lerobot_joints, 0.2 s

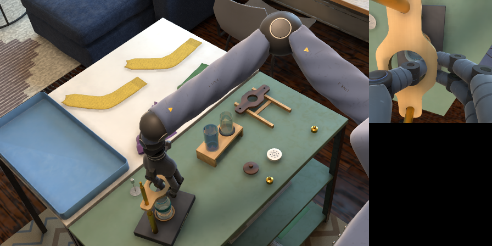R joints 114 -7 -116 88 -63 26 -25, 694 243 202, 0 -2 -100, -87 -50 1, 6, tips 0 -14 176, 15 14 178, -15 15 177. Torso joints 684. Camera -234 614 1576, 60 -31 -73, -56 -82 -11
{"j1.pos": 114.3, "j2.pos": -6.6, "j3.pos": -116.4, "j4.pos": 88.3, "j5.pos": -62.5, "j6.pos": 25.6, "j7.pos": -25.0, "grip.pos": 4, "thumb_x.pos": 0.0, "thumb_y.pos": -13.9, "thumb_z.pos": 176.1, "index_x.pos": 15.2, "index_y.pos": 13.9, "index_z.pos": 177.6, "middle_x.pos": -15.2, "middle_y.pos": 14.8, "middle_z.pos": 177.0, "t1.pos": 683.9}

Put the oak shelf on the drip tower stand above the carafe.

{"j1.pos": 114.4, "j2.pos": -6.8, "j3.pos": -117.0, "j4.pos": 88.5, "j5.pos": -61.8, "j6.pos": 25.5, "j7.pos": -24.7, "grip.pos": 0, "thumb_x.pos": 0.0, "thumb_y.pos": 7.4, "thumb_z.pos": 165.9, "index_x.pos": 15.2, "index_y.pos": -6.7, "index_z.pos": 168.6, "middle_x.pos": -15.2, "middle_y.pos": -1.9, "middle_z.pos": 170.1, "t1.pos": 683.7}
